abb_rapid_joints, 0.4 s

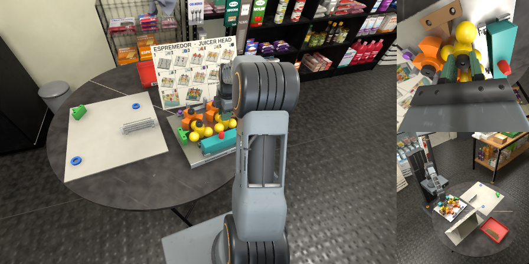R joints 19 30 93 0 57 -104, 521 -162 114, 0 0 -100, -100 8 0, 27. Torso joints 380. Base. Head -20 49. Camera 13 140 665, 62 -23 -75, -34 -94 0
MoveAbsJ [19.3,30.0,93.3,-0.1,56.9,-104.5], vmax, fine, tool0;
g_MoveTo 27.2;
Set_torso [379.5];
Set_base [0.0,0.0,0.0];
Set_head [-20.1,48.8];

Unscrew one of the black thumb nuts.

MoveAbsJ [19.3,30.0,92.9,-0.1,57.3,-119.3], vmax, fine, tool0;
g_MoveTo 0.0;
Set_head [-20.3,48.7];
